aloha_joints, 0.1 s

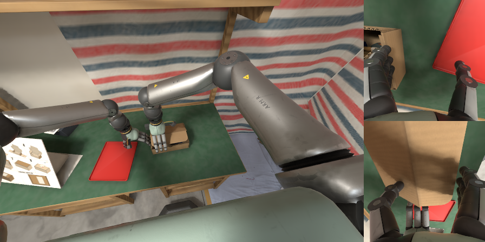R joints 99 -2 -118 83 -63 12 -7, 518 46 892, 1 0 -100, -100 -3 -1, 106, tips 0 -52 145, 23 74 146, 0 72 146, -23 77 146. L joints 88 36 -114 91 -59 1 56, 542 191 824, 0 -11 -99, -2 99 -11, 126, tips 0 73 145, 23 -72 146, 0 -72 147, -23 -72 147. Torso joints 764. Base. Head -10 50. Camera 130 -11 1487, 63 -11 -77, -17 -99 0
[1.532, 0.624, -1.989, 1.581, -1.035, 0.026, 0.976, 1.00, 0.000, 0.073, 0.145, 0.023, -0.072, 0.146, 0.000, -0.072, 0.147, -0.023, -0.072, 0.147, 1.730, -0.028, -2.059, 1.441, -1.094, 0.202, -0.114, 0.84, 0.000, -0.052, 0.145, 0.023, 0.074, 0.146, 0.000, 0.072, 0.146, -0.023, 0.077, 0.146, 0.764, 0.000, 0.000, 0.000, -0.173, 0.873]

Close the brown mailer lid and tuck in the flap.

[1.528, 0.600, -1.996, 1.566, -1.049, 0.016, 0.991, 0.98, 0.000, 0.072, 0.145, 0.023, -0.072, 0.146, 0.000, -0.068, 0.148, -0.023, -0.071, 0.148, 1.721, -0.051, -2.063, 1.367, -1.109, 0.281, -0.160, 0.85, 0.000, -0.051, 0.145, 0.023, 0.077, 0.145, 0.000, 0.074, 0.146, -0.023, 0.076, 0.145, 0.764, 0.000, 0.000, 0.000, -0.174, 0.873]
